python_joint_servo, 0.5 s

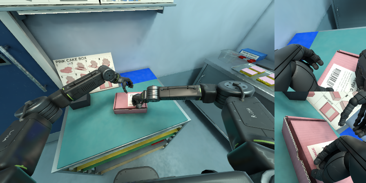R joints 81 38 -102 111 51 -46 57, 488 -28 946, -7 12 -99, 83 56 0, 8, tips 12 29 104, 18 49 105, 3 50 105, -11 50 103, -23 52 92. L joints 71 28 -72 84 77 -57 22, 581 9 1009, -20 -25 -95, -81 58 2, 47, tips 12 -10 104, 18 -69 105, 4 -69 105, -11 -69 102, -23 -71 92. Torso joints 780. Base. Head -5 46. Camera 134 -7 1451, 69 -6 -72, -9 -100 0
right.servo_j([1.415, 0.668, -1.777, 1.938, 0.882, -0.799, 0.998])
right.gripper.move(0.008)
right.move_thumb(0.012, 0.029, 0.104)
right.move_index(0.018, 0.049, 0.105)
right.move_middle(0.003, 0.050, 0.105)
right.move_ring(-0.011, 0.050, 0.103)
right.move_little(-0.023, 0.052, 0.092)
left.servo_j([1.232, 0.490, -1.259, 1.461, 1.347, -0.992, 0.378])
left.gripper.move(0.047)
left.move_thumb(0.012, -0.010, 0.104)
left.move_index(0.018, -0.069, 0.105)
left.move_middle(0.004, -0.069, 0.105)
left.move_ring(-0.011, -0.069, 0.102)
left.move_little(-0.023, -0.071, 0.092)
torso.move(0.780)
base.move(0.000, 0.000, 0.000)
head.move(-0.089, 0.804)

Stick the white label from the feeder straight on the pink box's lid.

right.servo_j([1.412, 0.667, -1.779, 1.936, 0.885, -0.797, 0.997])
right.gripper.move(0.009)
right.move_middle(0.003, 0.051, 0.107)
right.move_ring(-0.011, 0.051, 0.103)
left.servo_j([1.212, 0.584, -1.269, 1.549, 1.347, -0.994, 0.240])
left.gripper.move(0.024)
left.move_thumb(0.012, -0.022, 0.105)
left.move_index(0.018, -0.056, 0.105)
left.move_middle(0.004, -0.056, 0.105)
left.move_ring(-0.010, -0.056, 0.102)
left.move_little(-0.023, -0.060, 0.092)
head.move(-0.092, 0.803)
